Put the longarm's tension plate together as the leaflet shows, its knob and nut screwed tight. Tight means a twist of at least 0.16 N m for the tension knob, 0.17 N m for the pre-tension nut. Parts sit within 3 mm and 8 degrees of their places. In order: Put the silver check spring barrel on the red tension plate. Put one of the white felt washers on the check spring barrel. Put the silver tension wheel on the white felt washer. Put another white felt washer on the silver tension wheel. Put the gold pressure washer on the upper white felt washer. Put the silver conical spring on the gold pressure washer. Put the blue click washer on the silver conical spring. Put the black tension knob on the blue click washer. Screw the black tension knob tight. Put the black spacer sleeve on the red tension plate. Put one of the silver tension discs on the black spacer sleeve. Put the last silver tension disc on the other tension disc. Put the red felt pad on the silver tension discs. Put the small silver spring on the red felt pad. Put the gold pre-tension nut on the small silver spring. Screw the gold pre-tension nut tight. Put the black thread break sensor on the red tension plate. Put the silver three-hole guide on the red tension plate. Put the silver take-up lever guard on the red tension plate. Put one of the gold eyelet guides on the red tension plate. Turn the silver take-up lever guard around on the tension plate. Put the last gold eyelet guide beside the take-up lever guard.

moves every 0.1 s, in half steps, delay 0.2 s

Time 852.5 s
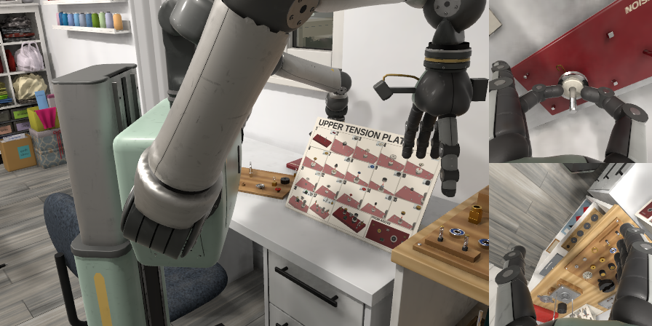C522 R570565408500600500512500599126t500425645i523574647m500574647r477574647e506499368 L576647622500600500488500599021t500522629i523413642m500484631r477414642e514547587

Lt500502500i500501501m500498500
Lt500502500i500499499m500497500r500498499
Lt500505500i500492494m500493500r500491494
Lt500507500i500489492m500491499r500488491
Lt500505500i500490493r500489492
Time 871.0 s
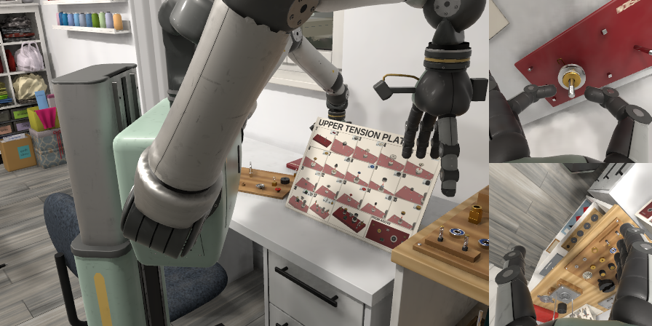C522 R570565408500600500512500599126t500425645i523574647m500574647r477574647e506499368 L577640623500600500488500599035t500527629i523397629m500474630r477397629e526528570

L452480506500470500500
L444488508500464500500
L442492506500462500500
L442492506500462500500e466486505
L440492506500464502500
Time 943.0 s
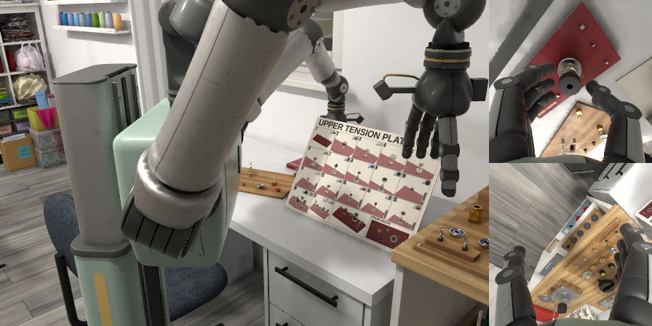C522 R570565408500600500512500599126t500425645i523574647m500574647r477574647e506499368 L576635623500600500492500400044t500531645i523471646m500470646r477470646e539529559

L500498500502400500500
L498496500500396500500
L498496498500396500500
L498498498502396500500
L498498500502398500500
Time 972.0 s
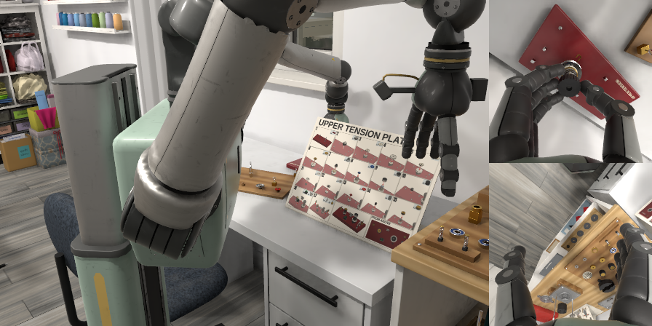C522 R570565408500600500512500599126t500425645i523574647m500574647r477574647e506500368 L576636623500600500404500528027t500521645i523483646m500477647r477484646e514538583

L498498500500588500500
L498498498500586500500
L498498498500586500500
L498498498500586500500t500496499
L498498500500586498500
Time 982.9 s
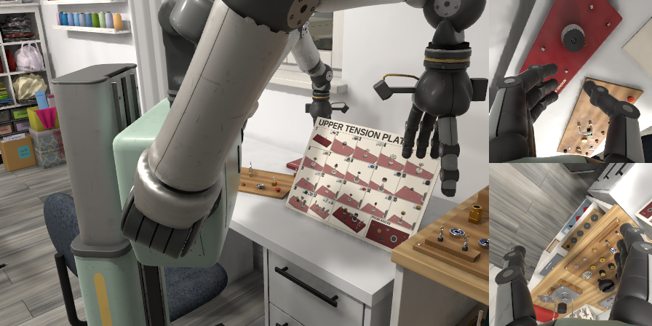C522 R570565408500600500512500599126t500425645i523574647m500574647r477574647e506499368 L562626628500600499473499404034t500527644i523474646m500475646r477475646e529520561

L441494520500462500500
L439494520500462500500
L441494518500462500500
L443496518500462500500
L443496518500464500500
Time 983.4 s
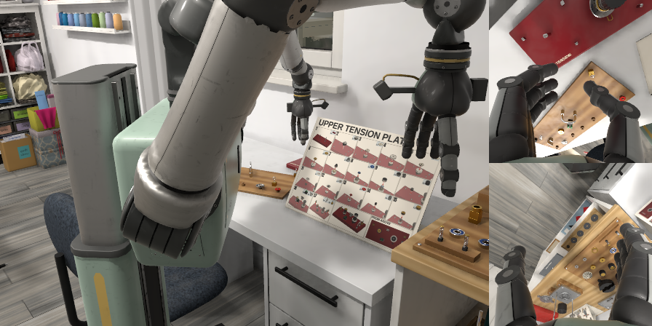C522 R570565408500600500512500599126t500425645i523574647m500574647r477574647e506499368 L546625634500600500509500400036t500528644i523474646m500474646r477474646e521517564

L441496518500462502500
L443496518500462502500
L443496520500462500500
L441496520502462500500
L437496518502462500500
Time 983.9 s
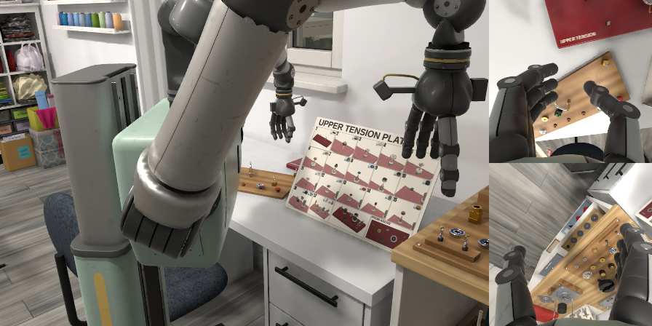C522 R570565408500600500512500599126t500425645i523574647m500574647r477574647e506499368 L531624639500600500544500410036t500528644i523474646m500474646r477474646e512515568

L431498516500462500500
L425504517500462500500
L421510519500464500500
L417516519500462500500
L415518519500462500500
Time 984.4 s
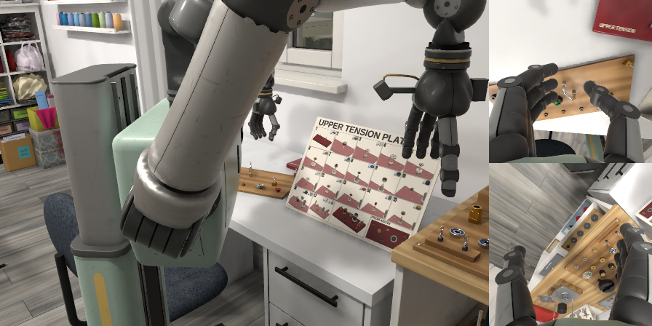C522 R570565408500600500512500599126t500425645i523574647m500574647r477574647e506499368 L513624645500600500573500431036t500528644i523474646m500474646r477474646e502515571

L417516519500462502500
L417514519500462502500
L417512519502464500500
L417514517502464500500
L417514517500462500500
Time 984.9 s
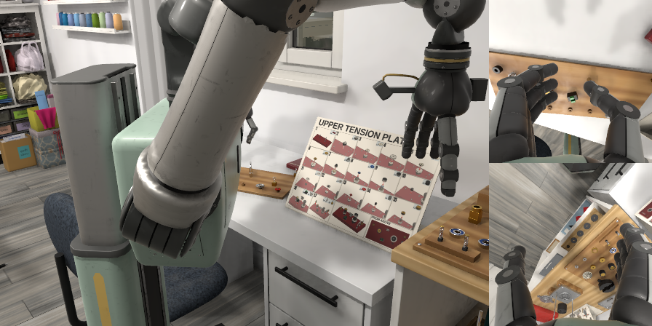C522 R570565408500600500512500599126t500425645i523574647m500574647r477574647e506499368 L491629651500600499592500462036t500528644i523474646m500474646r477474646e490519577

L418516515500462500500
L418518515500462500500
L419518517500462502500
L417514519502462502500
L419512517502464500500
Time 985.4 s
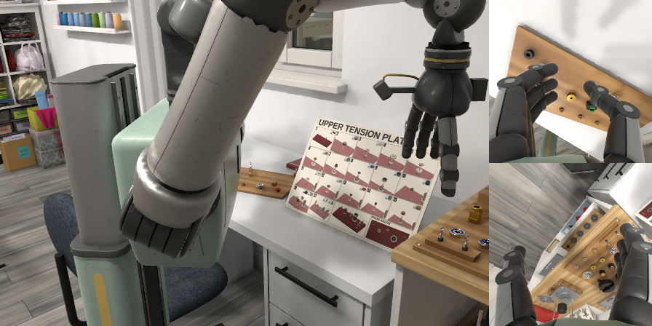C522 R570565408500600500512500599126t500425645i523574647m500574647r477574647e506499368 L469634656501600500600499497036t500528644i523474646m500474646r477474646e478524582

L436520512500468500500
L454528510500474500500
L476538505500480502500
L492540500502484502500
L500532498502490500500
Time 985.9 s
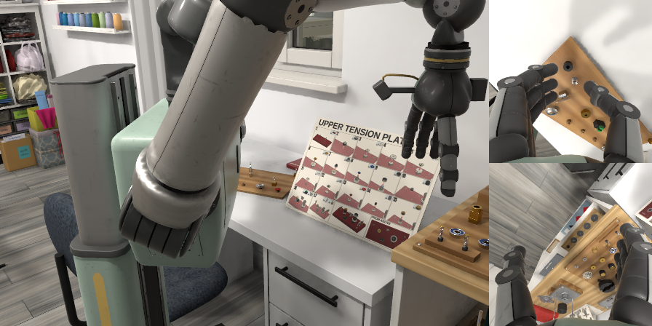C522 R570565408500600500512500599126t500425645i523574647m500574647r477574647e506499368 L451640660501600500596499528036t500528644i523474646m500474646r477474646e467533586

L500520498500494500500
L498508498
hold
L498498498
hold
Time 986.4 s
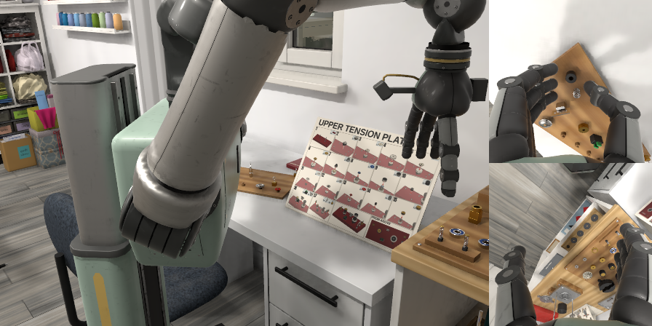C522 R570565408500600500512500599126t500425645i523574647m500574647r477574647e506500368 L450648661500600500593500537036t500528644i523474646m500474646r477474646e466538588

hold
hold
hold
L500500498
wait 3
L498502500
L498506500
L500512500
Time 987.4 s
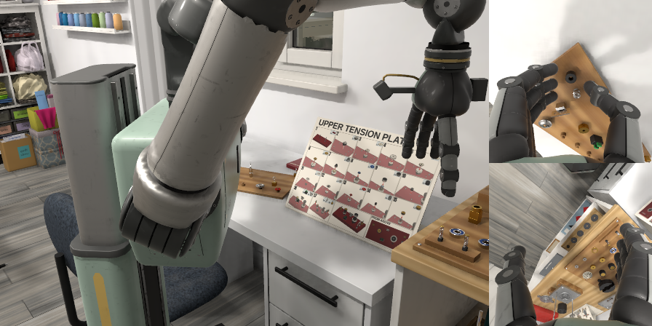C522 R570565408500600500512500599126t500425645i523574647m500574647r477574647e506499368 L450648661500600500593500536036t500528644i523474646m500474646r477474646e466538588

L500516500
L498516500
L498510498
L498504498
hold
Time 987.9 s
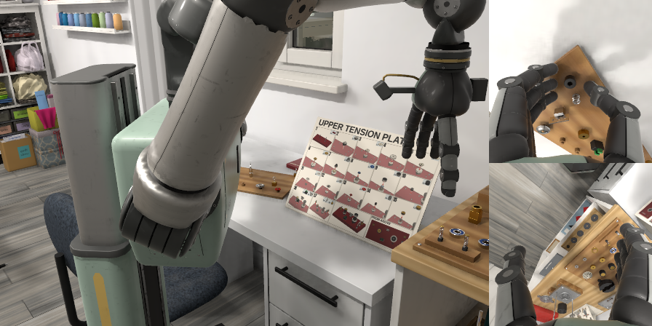C522 R570565408500600500512500599126t500425645i523574647m500574647r477574647e506499368 L450652661500600500593500536036t500528644i523474646m500474646r477474646e466540589

hold
Li500501500m500501500r500501500
Lt500496500i500505500m500505500r500505500
Lt500493500i500508500m500508500r500508500
Lt500490500i500510500m500510500r500511500
Lt500490500i500504500m500505500r500505500
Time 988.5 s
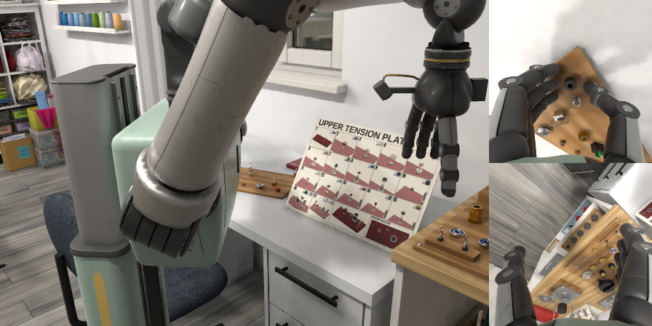C522 R570565408500600500512500599126t500425645i523574647m500574647r477574647e506499368 L450652661500600500593500536032t500526644i523477646m500477646r477477646e466541589

Lt500496501i500505500m500505500r500505500
Lt500496500i500504500m500504500r500503500
Lt500499500i500501500m500501500r500501500
Lt500495498i500501499m500502499r500502499
Lt500492496i500502498m500504498r500503498
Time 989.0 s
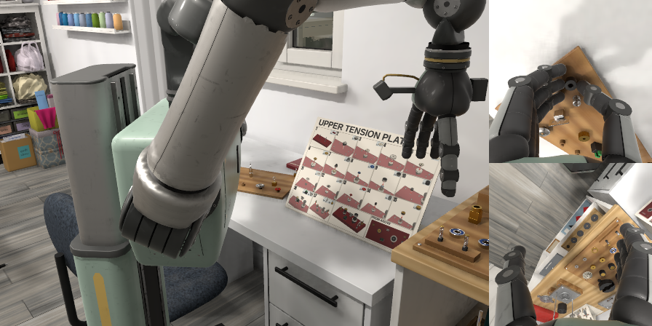C522 R570565408500600500512500599126t500425645i523574647m500574647r477574647e506499368 L450652661500600500593500536015t500518645i523486646m500485647r477486647e466541589

Lt500491497i500503499m500505498r500504499
Li500503499m500507498r500504499
hold
L498498498i500502500m500509497
Lm500510497
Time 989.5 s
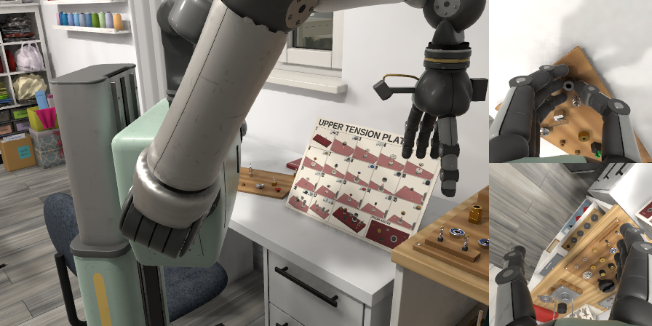C522 R570565408500600500512500599126t500425645i523574647m500574647r477574647e506499368 L450652661500600500593500536013t500514643i523489645m500483647r477490645e466541589

Lt500494498r500501500
Li500501500
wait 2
L498496498
L498492498
L498488498
L498486498
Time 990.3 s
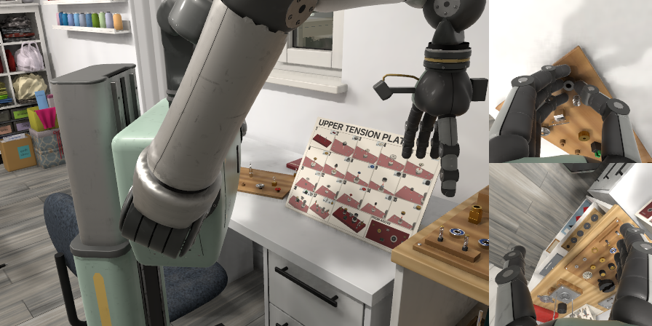C522 R570565408500600500512500599126t500425645i523574647m500574647r477574647e506499368 L450652661500600500593500536013t500514644i523491645m500483647r477491645e466541589

L498488498
L498492500
Li500501500m500511496r500501500
hold
L500498498
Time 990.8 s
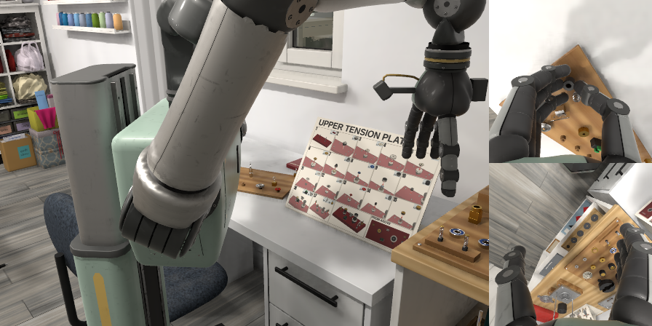C522 R570565408500600500512500599126t500425645i523574647m500574647r477574647e506499368 L450650661500600500593500536013t500514644i523491645m500483647r477491645e466539589

hold
L498496498
L498488498500498500500
L498480498500496500500t500495498
L500470498500494500500t500495499i500499500
L502462498500490500500r500499500
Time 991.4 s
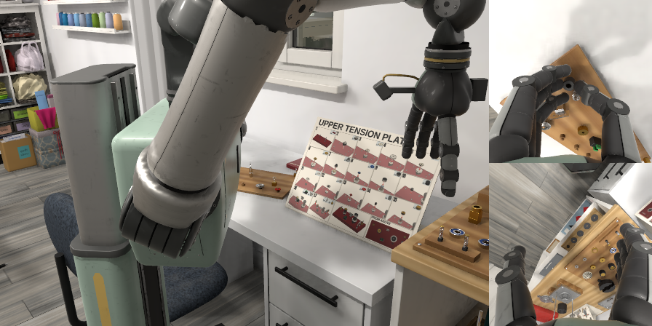C522 R570565408500600500512500599126t500425645i523574647m500574647r477574647e506499368 L450648661500600500593500537013t500514644i523492645m500483647r477492645e466539588

L514458496502486500500
L532460493500482500500
L558470488500474500500t500495498m500509497
L580480487500468498500t500496499
L590484487500468498500
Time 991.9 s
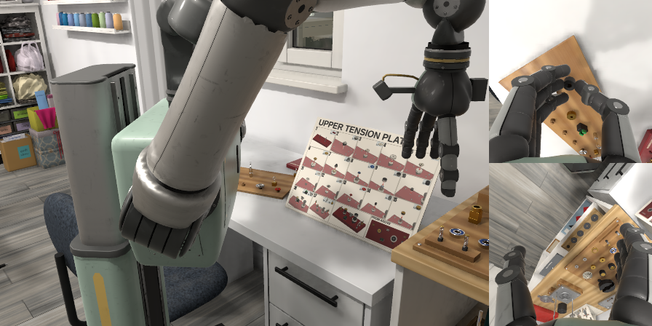C522 R570565408500600500512500599126t500425645i523574647m500574647r477574647e506499368 L455639660500600500587500549013t500514645i523491645m500484647r477492645e467532585

L594482487500466500500i500499501r500499501
L594482487498466500500t500496499m500508498
L594482489500466500500t500497499m500507498
L596482489500466500500i500499500r500499500
L596480489500466498500t500498499m500506498e522498501
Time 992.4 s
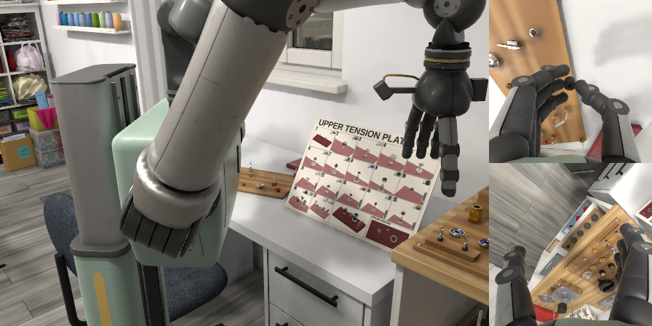C522 R570565408500600500512500599126t500425645i523574647m500574647r477574647e506499368 L481635657500600500567500574013t500515645i523490646m500484647r477490646e475525583

L596480489500466498500t500499499i500498500m500505498r500499500e522502503
L592482489500466500500m500505499r500499501
L590486487498468500500t500497498i500500501m500506498
L590490489498466500500t500493498i500502500m500507498r500501500
L588494489498466498500t500492497i500503499r500503498
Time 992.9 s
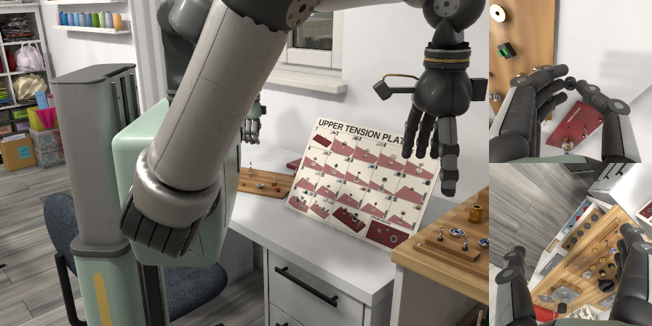C522 R570565408500600500512500599126t500425645i523574647m500574647r477574647e506499368 L507630654500600500540500592014t500516645i523488646m500485647r477489646e482524582

L584498489498466498500r500503499
L582502487498466500500t500494498r500501499
L582506485498466500500t500496499
L584506485496466498500i500499500r500499500
L584504487496466498500m500508497
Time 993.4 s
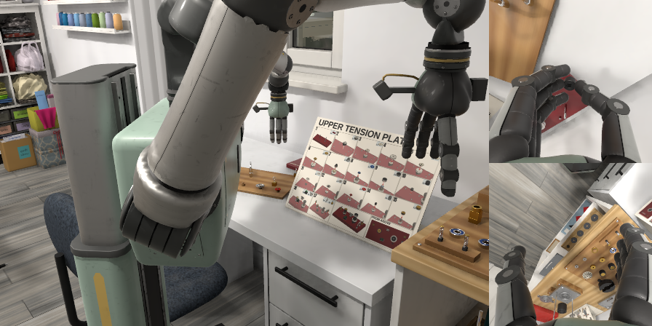C522 R570565408500600500512500599126t500425645i523574647m500574647r477574647e506499368 L531630651500600498508502600013t500514644i523490645m500484647r477492645e493529585

L580502489498466500500t500496499
L576500491498468500500
L568500492498470498500
L558504490498474498500
L538512493498484498500
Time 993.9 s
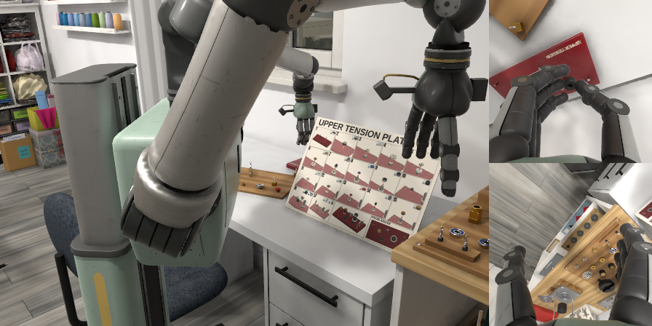C522 R570565408500600500512500599126t500425645i523574647m500574647r477574647e506499368 L553631648501600495477505597013t500515645i523490645m500485647r477491645e508537585

L516522495500494500500m500507498
L504522496500498500500
L500516498r500499501
L498508498500500498500t500496499
Lt500497499m500506498
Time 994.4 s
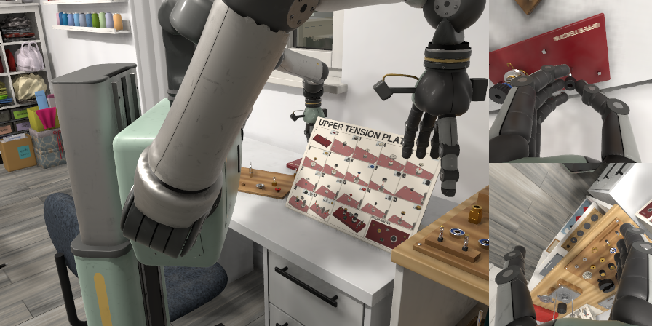C522 R570565408500600500512500599126t500425645i523574647m500574647r477574647e506499368 L561636647501600494466506594013t500515645i523490645m500485647r477491645e515543585

Li500499501
hold
Lt500498499m500505498
Lr500499500
hold
hold
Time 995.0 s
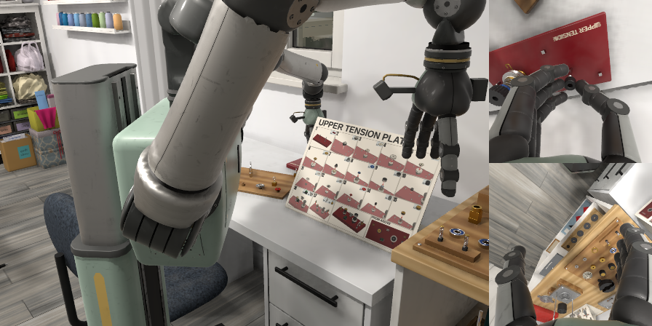C522 R570565408500600500512500599126t500425645i523574647m500574647r477574647e506499368 L561637647502600494467506594014t500516645i523488646m500485647r477490646e514544586

Lt500496499
L496496498m500506499r500501500
Lt500495498i500501499m500506498
L498496498
Lt500496499
L500498496t500497499i500499500m500505498
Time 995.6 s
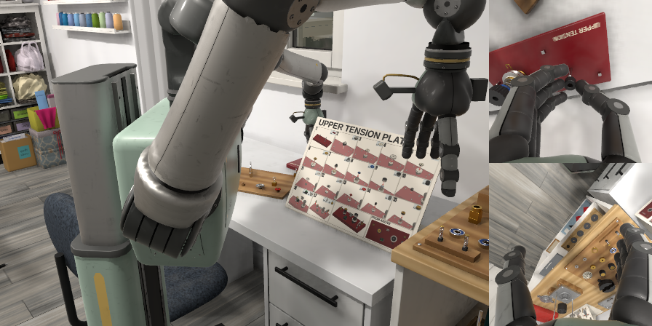C522 R570565408500600500512500599126t500425645i523574647m500574647r477574647e506499368 L560637647502600494467506594013t500516645i523489646m500485647r477489646e514544586

L500502494m500506498
L498506494i500500501
L496508496
L496512498t500496499
L496516498t500497499
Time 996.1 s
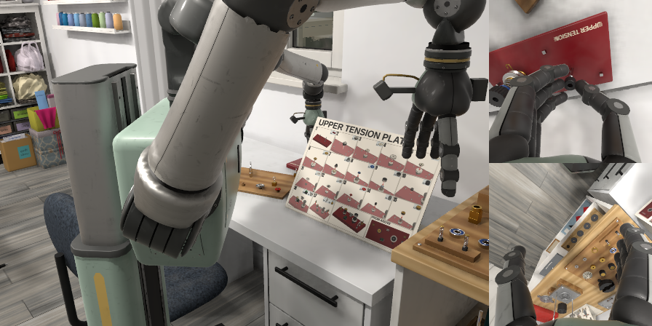C522 R570565408500600500512500599126t500425645i523574647m500574647r477574647e506499368 L561638646502600494467506594013t500516645i523489646m500485647r477490646e514544586

L496520498m500505498
L496522498t500498499i500499500r500499500
L496522498
L498520498m500504499
L498518498t500497499m500505499
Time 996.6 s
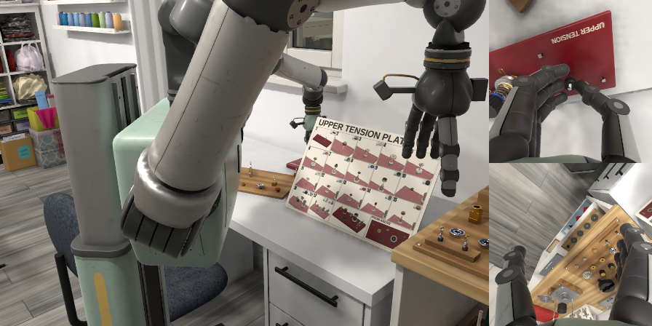C522 R570565408500600500512500599126t500425645i523574647m500574647r477574647e506499368 L561643646502600494467506594014t500516645i523489646m500485647r477490646e514547587

L498514498t500495499i500501500m500506499r500501500
L498510498m500507498
L498506498
L498502498t500497499m500506498
L498500498t500498499i500499500m500505498
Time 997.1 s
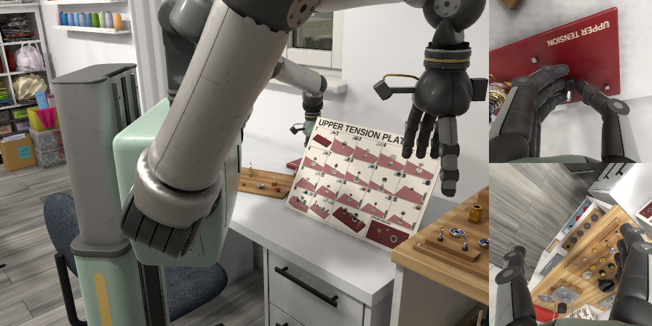C522 R570565408500600500512500599126t500425645i523574647m500574647r477574647e506499368 L561648646502600494467506594013t500515645i523489646m500485648r477490646e515550588

Lr500499500
Lt500498499m500504498
Lt500498499m500504499
Li500499500
Lm500505499
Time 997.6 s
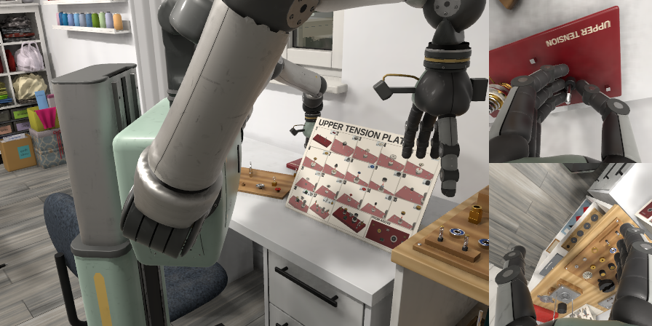C522 R570565408500600500512500599126t500425645i523574647m500574647r477574647e506499368 L561649646502600494467506594014t500516645i523488646m500485647r477489646e515550588

L498500496t500497499i500501500m500505498
Lt500496499
Lm500505498r500501500
hold
hold
